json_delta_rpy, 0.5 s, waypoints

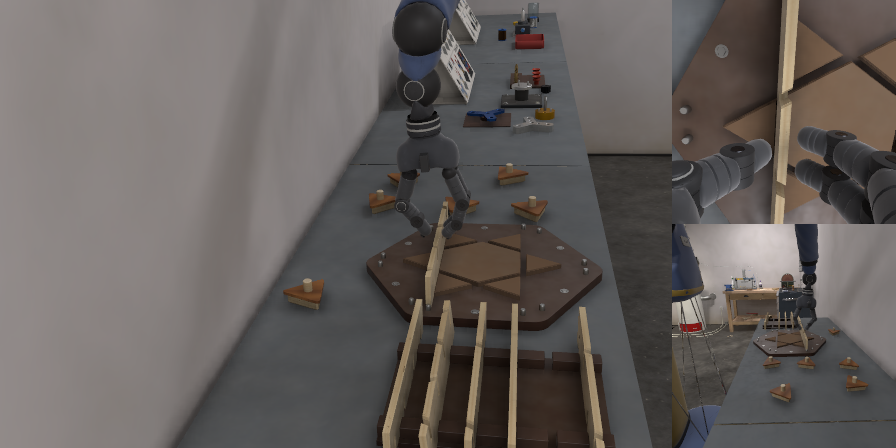R 724 -112 91, -10 2 -100, -98 19 10, 20, tips 0 -22 176, 15 21 178, -15 21 178. Camera 831 1173 669, 6 -91 -40, -100 -3 -7

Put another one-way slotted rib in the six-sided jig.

{"arm": {"position": {"x": 5.9, "y": 60.3, "z": 20.6}, "rotation": {"roll": 0.0, "pitch": 0.1, "yaw": 0.0}, "thumb": {"thumb_x": 0.0, "thumb_y": 0.3, "thumb_z": 0.0}, "index": {"index_x": 0.0, "index_y": 0.4, "index_z": 0.3}, "middle": {"middle_x": 0.0, "middle_y": 0.4, "middle_z": 0.2}}}
